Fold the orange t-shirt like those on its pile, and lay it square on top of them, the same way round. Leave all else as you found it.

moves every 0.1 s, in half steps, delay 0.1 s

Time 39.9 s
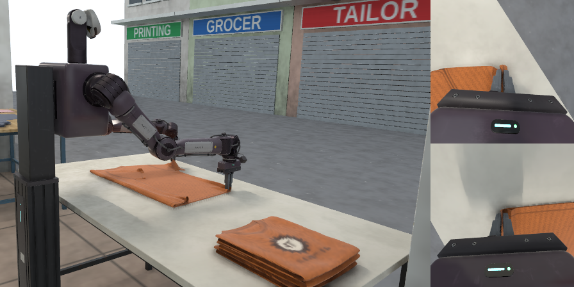C510 R521625680500600502432501427004e451569622 L444620790501587550599494510004e362564722

R489482491501498498500 L480460480495488490500
R489480491503498497500 L478460476495486490500
R488480487503500497500 L477458472496484489500
R488482487504500498500 L475460471496484489500
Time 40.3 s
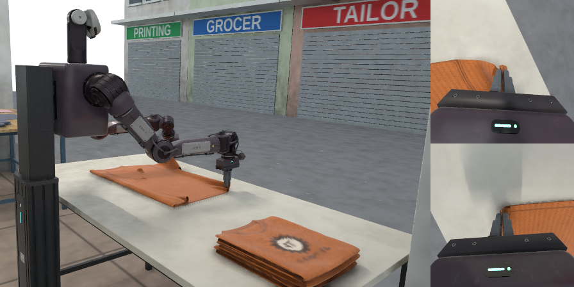C510 R519621678502600503432503426004e448572621 L440611785503588547597486521004e357569720

R488482487504500498500 L471460469494484489500
R486482485503500497500 L469462468494484489500
R485482481503500497500 L469464465495484488500
R483484483504500495500 L468466461495484488500
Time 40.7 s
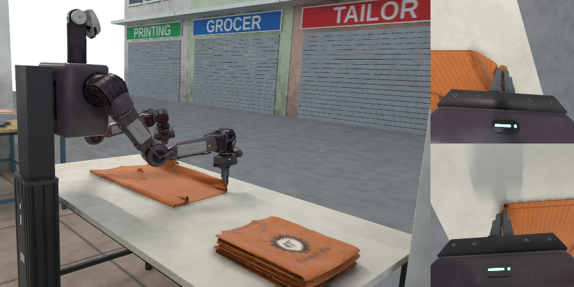C510 R517617675504600505432506427004e444575620 L434602778505590544592479533004e353574715

R485484481504500495500 L466468457495482488500
R485486481504500495500 L466472457494482489500
R482488481505500497500 L464474456492482488500
R480490480505500497500 L463478454493482486500
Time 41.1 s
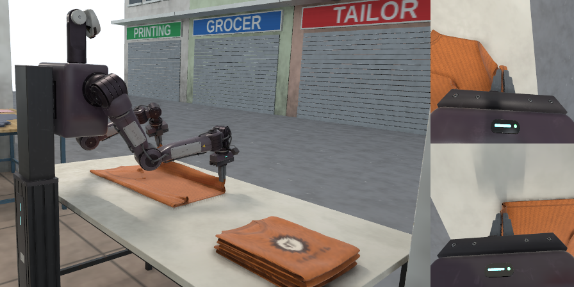C510 R513614671507599508433511427004e438579619 L426595769509591541584472546004e349580707

R480490480505500494500 L460482452495482488500
R479490479505500494500 L457486452495482488500
R479492479505500494500 L457490452493482486500
R480496480507500495500 L458496453493480486500e466516465
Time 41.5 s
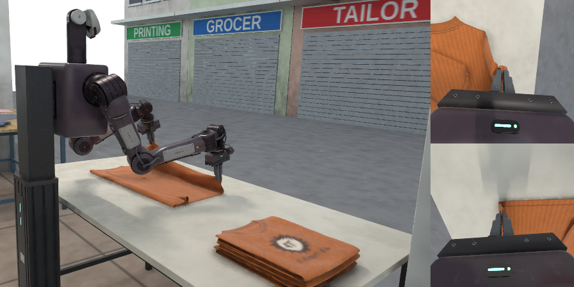C510 R510612668510599512433516428004e431582617 L419592761512592538575466556004e343585698

R483500480507500495500 L460502452493482486500e462514467
R482502481505500494500 L461506453493482486500
R480502480505500494500 L461508456495482488500
R482504481507500495500 L461512456494482489500
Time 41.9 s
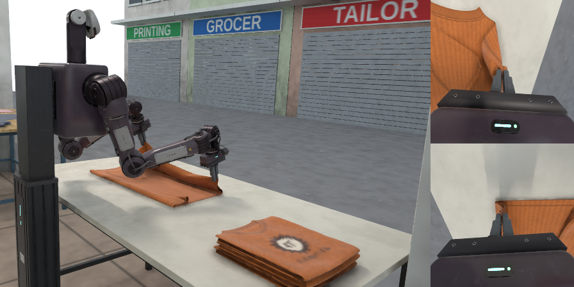C510 R505612663514598516434522428004e423585615 L410591750517592535563462568004e334589689

R482506481507500495500 L460518457492482488500
R483508483505500494500 L462522459493482486500
R483508483507500492500 L463526457495482488500
R483510483508500494500 L465530461495484488500
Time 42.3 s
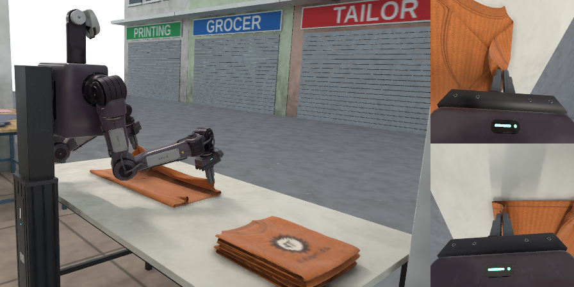C510 R502613659518596521435528429004e416587612 L401595741522592533549460578004e323590679

R486512483507500495500 L466532465495484488500
R488512484505500494500 L469534468494484489500
R488512487507500492500 L471536469494484489500
R488514487508500494500 L474534472495486488500
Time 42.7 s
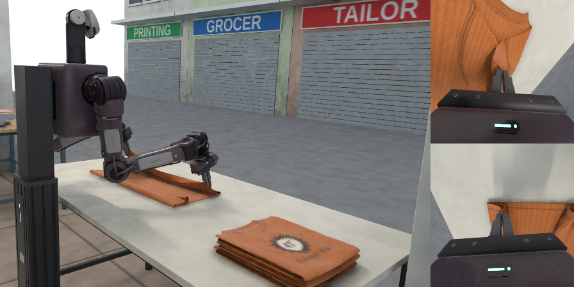C510 R498616655523594526436534431004e410589607 L393602732526591532532460586004e310587668

R489514485507500495500 L478532473496486489500
R491514486505500494500 L481534476495486490500
R491514489505500494500 L482536479495486490500
R491514492507500495500 L483534480495486490500
